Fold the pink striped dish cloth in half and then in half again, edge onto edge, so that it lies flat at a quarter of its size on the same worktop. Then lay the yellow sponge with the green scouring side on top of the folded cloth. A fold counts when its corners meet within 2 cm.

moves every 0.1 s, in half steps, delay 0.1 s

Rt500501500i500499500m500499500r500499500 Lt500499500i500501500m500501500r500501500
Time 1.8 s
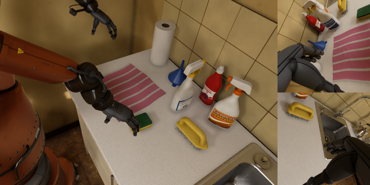C547 R498641341500600500598500480081t513490603i518589604m503590605r489590602e417551315 L469631454500600500402500520080t513510603i518411604m503411605r489410602e394538429

R495502509500492500500t500511501i500488501m500488500r500488500 L507502501500502500500t500489501i500512501m500512500r500512500
R491506524500480497500i500486501 L518506500501506498500i500514501
R485510540498466496500t500507501i500494500m500488500r500489500 L534512500503510497500t500493501i500506500m500512500r500512500
R481512554497454495500t500505500i500496500m500495500 L548514498505512497500t500495500i500504500m500505500r500505500
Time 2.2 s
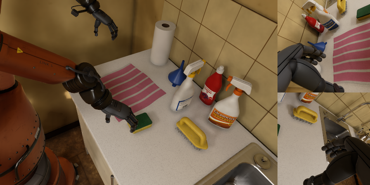C547 R496642346502600499600498494065t513500605i518577605m503578605r489578602e416551315 L473632454501600501403501524065t513500605i518423605m503422605r489422602e397540431

R479512563496448492500t500505500m500499500r500497500 L557518498505512497500t500494500m500501500r500503500
R477510562498448493500t501517500i500490500m500497500 L558522499505514497500t500483500i500510500m500503500
R475512562498448493500t500505500i500497500 L555526499504514495500t500495500i500503500
R476516563498448493500t500498500i500501500m500499500 L552526497504514495500t500503500i500499500m500501500
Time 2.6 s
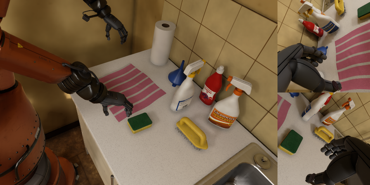C547 R491645360508600499594493533049t513511605i518570605m503574605r490575602e415551319 L486637453504600504406502534048t513489605i518430605m503426605r490425602e408545434

R478520565498446493500 L548528498505514497500
R480520561498446493500 L547528497505514497500
R481522557498446493500i500501500 L547530497504514495500i500499500
R480520559498446493500 L545532499504514495500
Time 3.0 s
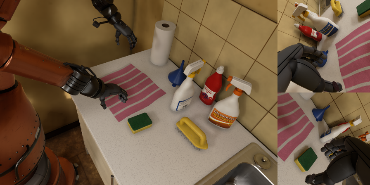C547 R487650374513599501573490568057t513505605i518574605m503574605r490575602e421556316 L496643453507600507410503544057t513496605i518426605m503426605r490425602e417552437

R481522560498448493500 L544536500505514494500
R484524560498448493500 L543540499507514495500
R483526558498446493500 L540542499505514497500
R480528559498446493500 L541542498504514495500
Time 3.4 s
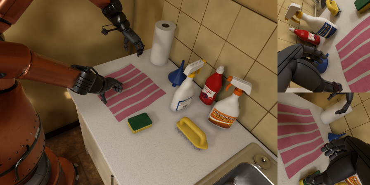C547 R484654385517599504544489589057t513504605i518574606m503574605r490575602e425561317 L505651453510599510415504553058t513496605i518426606m503426605r490425602e423559440

R480530559498448493500 L540542499504514495500
R483534558498448493500 L538542501505514497500
R482536556498446493500e521550541 L534544500505514497500
R481538552497446495500e516552540 L531546497504514495500
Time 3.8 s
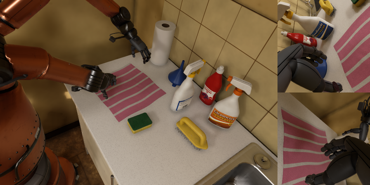C547 R479662400519598510499490599057t513504605i518574606m503574605r490575602e431572328 L514662453514598512422504563058t513496605i518426606m503426605r490425602e433572442

R479540547498448493500e512552549 L528548497504512495500
R481546542498448493500e508558553 L523552501505512497500
R485552537498448493500e504566558 L518556500505514497500
R490558531498448493500e501578561 L517558498504516495500
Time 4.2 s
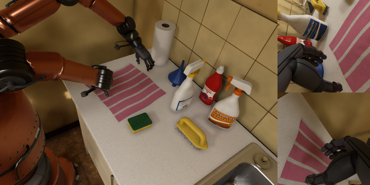C547 R476671408519597515464492593057t513504605i518574606m503574605r490575602e432582336 L519672453518598513428504570058t513496605i518426606m503426605r490425602e437581443

R492552522498454493500e501576552 L513550497504512495500
R495542512497462495500e498568537 L504538498505510497500
R499526504498476496500e496546523 L500522497
L500508497
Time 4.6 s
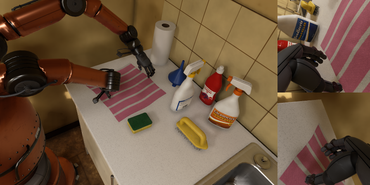C547 R474682413517597519435496576057t513504605i518574606m503574605r490575602e432600348 L522682452521597515435503576058t513496605i518426606m503426605r490425602e441593444

hold
R498500499
hold
hold
hold
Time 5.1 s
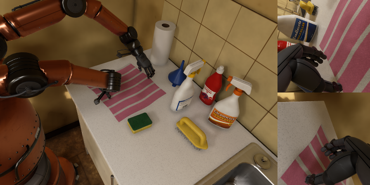C547 R474682413518597519435496576057t513504605i518574606m503574605r490575602e432600348 L522682452521597515435503576058t513496605i518426606m503426605r490425602e441593444

L498498499
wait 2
R500504500 L500502500
R502524501 L499522504
R504542501 L498540506
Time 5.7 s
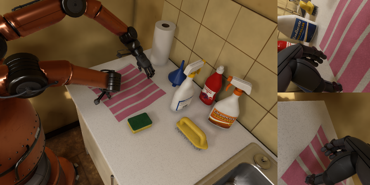C547 R474683413518597519435496576057t513504605i518574606m503574605r490575602e432600348 L522683452522597515435503576058t513496605i518426606m503426605r490425602e441593444

R504540501 L499538504
R500526500 L502524504
R500514500 L500514503
R500508500 L499508502
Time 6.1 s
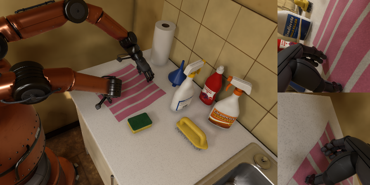C547 R475690413518596519435496576057t513504605i518574606m503574605r490575602e432608349 L522690453521597515435503576058t513496605i518426606m503426605r490425602e442600445

L500504500
hold
Rt500504500i500496500m500495500r500495500 Lt501496500i500504500m500504500r500505500
hold
Rt500505500i500496500m500495500r500495500 Lt501490500i500504500m500505500r500505500
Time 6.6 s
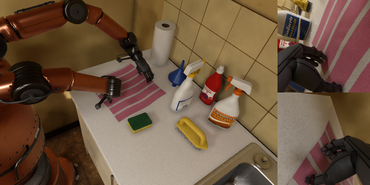C547 R475690413518596519436497576057t512504605i518574606m503574605r490574602e432608349 L522690453521597515435503576057t512496605i518426606m503426605r490426602e442600445

Ri500496500m500495500r500495500 L500504500t501496500i500504500m500505500r500505500
Rt500512500i500489500m500495500r500493500 Lt501489500i500511500m500510500r500507500
Rt501500500m500495500r500495500 Lt501489500m500505500r500505500
Rt501499500i500495500m500495500r500495500 Li500505500m500505500r500505500
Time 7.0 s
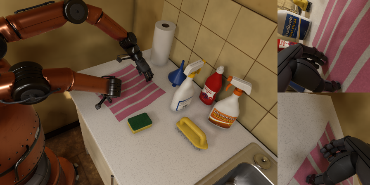C547 R475690413518596519436497576045t511509605i517567606m503566605r490566602e432608349 L522690453522596515435503576042t512490605i517434606m503436605r490434602e442600445

Ri500494500m500495500r500495500 Lt501492500i500506500m500505500r500505500
Ri500494500m500495500r500495500 Lt501496500i500506500r500505500
Ri500488500m500490500r500490500 Lt501491500i500512500m500510500r500510500
Rt501507500i500495499m500499500r500495500 Lt500490500i500507500m500505500r500505500
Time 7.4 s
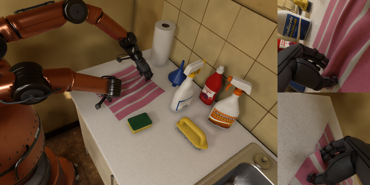C547 R475690413517596520435496576042t511507604i517563606m503560605r490560602e432608349 L522690453522596515435503576028t512482605i517440606m504441605r490440602e442600445

Rt502520498i500489497m500497498r500496500 Lt500495500i500508500m500506500r500505500
Rt503531494i500484495m500495497r500498500 Lt500495500i500506499m500504500r500504500
Rt503531492i500485495m500492497r500497500 Lt501490497i500510497m500504499r500509500
R497506503t503523492i500488496m500491498r500495500 Lt502480493i500515495m500506498r500509500
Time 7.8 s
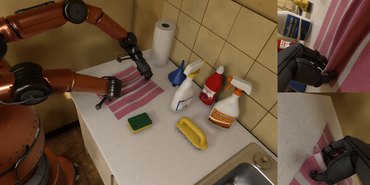C547 R475691413518596519436497576020t511521603i517552604m503555604r490554602e432609349 L522690453522596514435504576015t513475605i517445607m504448606r490446602e442600445

Ri500492498m500492499r500493500 Lt502481492i500514495m500506497
Rt502510496i500492498 Lt501491496i500507498m500503498
Rt502512496i499490498m500495500r500495500 Lt501490496m500502499
Rt502513495i499489497m500495499r500496500 Lt502482491i499512495m500504498r500501500
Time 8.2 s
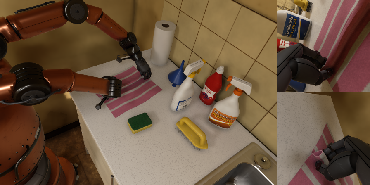C547 R475691413518596520435496576000t513534600i517545602m503546602r490548603e432609349 L522691454522597515435503576000t514465602i518453604m503453604r490455602e442600445

Rt502515494i499488496m500494499r500496500 Lt502480490i499513494m500505498
Rt502517493i500487495m501494498r500495500 Li499514494m500505498r500501500
Ri500487495m501494498 Lr500501500
Rt503518492i500486495m501494498r500497499 Lt503480490m501505498r500501500
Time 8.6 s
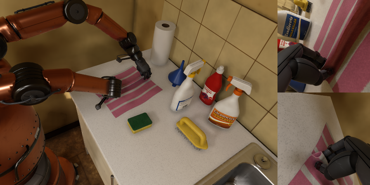C547 R475691413518596520435496576000t513533601i516544604m503543603r489543603e432609349 L522691453522597515435503576000t513465602i517453604m503454603r490456602e442600445

Rt503519491m500493497r500498499 Lt503479490i501515494r500501500
Rt503520491i501485494m500493497r500498500
Rm500493497r500498500 Lm500505498r500501500
Rt502521490i497485493 Lt503479489m500506498r500501500
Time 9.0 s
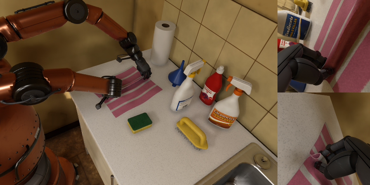C547 R475690413518596520435496576000t513533602i517543605m503540603r489539602e432609349 L522690454522597515435503576000t513464602i521455604m504454604r490457602e442600445

Ri500484493
Rt504522490m502494498 Lr500501500
Ri499484493 Li495513494m500506497
Rm501494497
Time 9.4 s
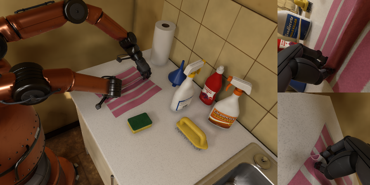C547 R475690413518596520435496576000t512533603i517542605m504540604r489538602e432609349 L522690453522597515435503576000t514464603i521456604m504455604r490458602e442600445

Rt503523489i499483492m499493496
Rt503524489 Li501516493
Rm501493496
Ri498483492 Lt505479489r500501500
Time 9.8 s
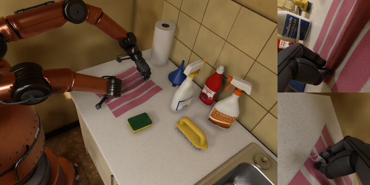C547 R475690413518596520435496576000t512532603i518542605m502539604r489538602e432609349 L521691453522597514435503576000t511464602i515454605m503455604r490459602e442600445

Rt504525488m502492496
R497508497i498482491
R496500499 L500494500
R494486501 L500482500
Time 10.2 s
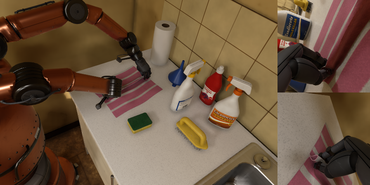C547 R475690413518596520435496576000t513532603i518542605m505539605r489538602e432608349 L522690453522597514435503576000t512464602i517455605m503455604r490459602e442600445

R493464502 L500462500
R493446499 L499442502
R491430498t502520491i498486493m499493496 L494426501500502500500
R486420498500502500500t501512496i499490496m499495498 L489418501
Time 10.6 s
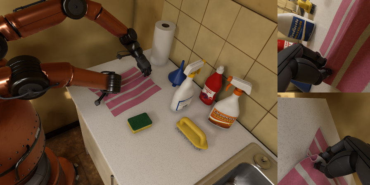C547 R474682414518596519435496576000t513532603i518542605m505540605r489538602e431598349 L521681453521597514435503576000t512464602i517455605m503456604r490459602e440591445

R475416502500504500500t501511496i499491496m499496498e486414486 L480418502500504500500
R464420506500504500500 L473424501
R450430510499506502500t501513496i498490496m500495498 L464432499500506500500
R440444513499508502500t502515495i497489495m501494497 L457442498500510500500
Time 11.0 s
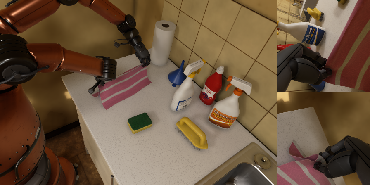C547 R470666414518596519437497578000t513532604i519542605m503540606r489538602e429584347 L518667453522597514437503577000t512464602i517455605m503456604r490459602e435580445

R427460512500510500500t502518493i497487494m501493496 L446456499500512500500e463448501
R421472510500512500500t503521491i497485493m502492496 L436468499500512500500e460452501
R430484509500510500500t504523490i499483492m502491495 L442480498500510500500
R443494510500508500500t504525488i498481491 L456492497498508499500
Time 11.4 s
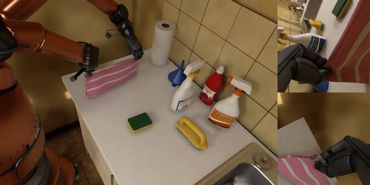C547 R453656417520596517444497583000t512533604i518542606m502539606r489538602e419566345 L505657453523597512444503583000t512464602i517455605m503456604r490459602e425567445

R468500507t504527487m502490494 L477500499
R486502504 L493500502
hold
hold
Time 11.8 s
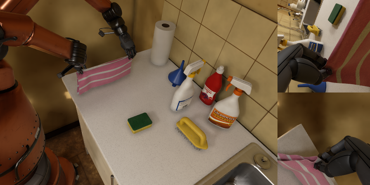C547 R447656419521596517446497584000t512533604i519541605m504540606r489538602e417564345 L500657452524597511446504584000t512464602i517455605m503456604r490459602e423566446

hold
hold
hold
Ri496482491
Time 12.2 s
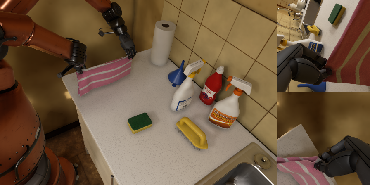C547 R447656419520596517446497584000t512533604i519541605m504540606r489538602e417564345 L500657452523597511446504584000t512464602i517455605m503456604r490459602e423566446

hold
hold
hold
hold
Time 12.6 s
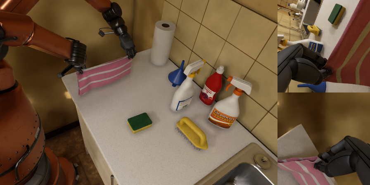C547 R447656419520596517446497584000t512533604i519541605m504540606r489538602e417564345 L500657452523597511446504584000t512464602i517455605m503456604r490459602e423566446

hold
hold
hold
hold
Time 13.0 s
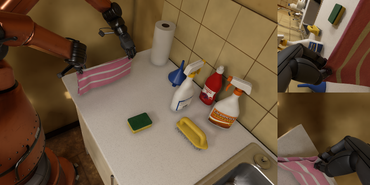C547 R447656419520596517446497584000t512533604i519541605m504540606r489538602e417564345 L500657452523597511446504584000t512464602i517455605m503456604r490459602e423566446

hold
hold
hold
hold
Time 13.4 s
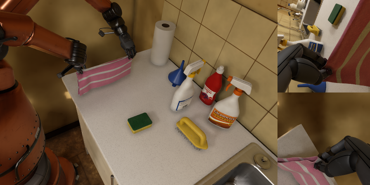C547 R447656419520596517446497584000t512533604i519541605m504540606r489538602e417564345 L500657452523597511446504584000t512464602i517455605m503456604r490459602e423566446

R510506485506500505500 L513506485512500507500
R522516467514500509500 L525514466523500514500
R533530447517500511500 L539528447527500515500
R538540435518500513500e560546430 L544540435528500516500
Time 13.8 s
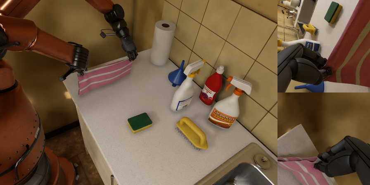C547 R450658414517596523446490584000t512533604i519541605m504540606r489538602e424567338 L503659448517596520446492584000t512464602i517455605m503456604r490459602e430565439

R539550431518500513500e561558426 L545548433530500517500
R540556430518500513500 L544552438528500516500
R541564435517500511500 L543556439527500517500
R539566444515500510500 L540556442526500516500
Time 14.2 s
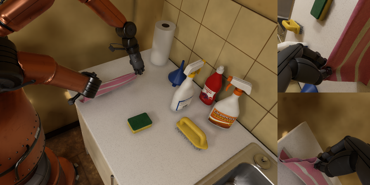C547 R459669400508593535448474581000t512533604i519541605m504540606r489539602e435581324 L511671434505592540449468580000t512464602i517455605m503456604r490459602e445571421

R536564447515500510500 L536556447525500513500
R534562450514500509500 L530554452522500511500
R527554455 L525546458513500506500
R519542461 L521538465t503485494i500512496m500503499
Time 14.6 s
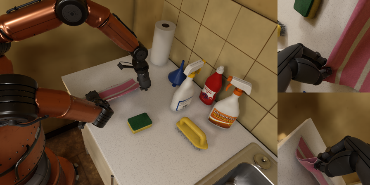C547 R466682390502590544450463578000t512533604i519541605m504540606r489538602e441596318 L518683423496584554454450573000t512464602i517455605m503456604r490459602e454583405

R515530473 L515528476t502488495i500510496m500502499
R511522481 L511518483t502492497i499507497m500501499
R507512485t503518492i498490495m500497496r500505501 L508508491t500497498i498502498m500498500r500495500
R505504488t501501498i499507501m499509499r499511501 L506502492t500508501i499493500m500491501r500491500
